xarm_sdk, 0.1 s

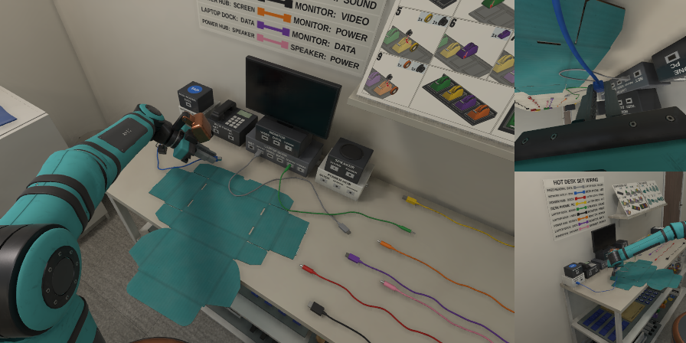R 647 324 901, 55 -54 -64, 70 72 -1, 14. Camera 226 -213 1555, 53 43 -73, 66 -76 3
arm.set_servo_cartesian([647.2, 324.2, 900.5, -179.4, 50.1, 136.1])
arm.set_gripper_position(107)

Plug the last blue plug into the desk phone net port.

arm.set_servo_cartesian([674.4, 362.8, 896.5, -180.2, 49.6, 152.1])
arm.set_gripper_position(0)
